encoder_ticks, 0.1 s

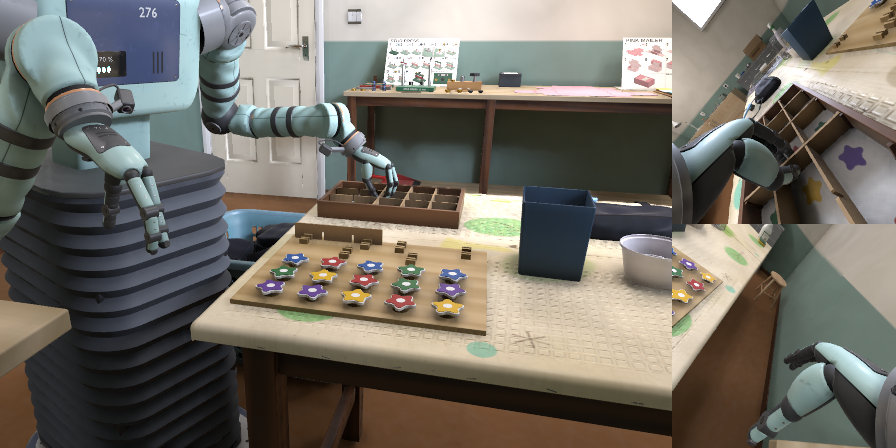R joints 23 15 -7 140 69 -150 83, 419 -197 171, 0 0 -100, 100 0 0, 81, tips 13 -10 103, 18 89 104, 3 89 105. L joints -31 22 27 128 44 -60 31, 269 483 32, 13 5 -99, -89 -43 -14, 8, tips 14 -29 104, 19 -49 105, 5 -49 105. Torso joints 193. Base. Camera 936 -476 364, -61 73 -32, 77 64 0
2314,2217,1972,3641,2833,340,2989,81,13,-10,103,18,89,104,3,89,105,1692,2299,2360,3501,2546,1369,2403,8,14,-29,104,19,-49,105,5,-49,105,193,0,0,2048

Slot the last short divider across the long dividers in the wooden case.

2314,2217,1972,3641,2832,340,2989,81,13,-10,103,18,89,104,3,89,105,1692,2298,2360,3502,2545,1368,2403,12,13,-28,104,19,-52,105,4,-51,105,193,0,0,2048
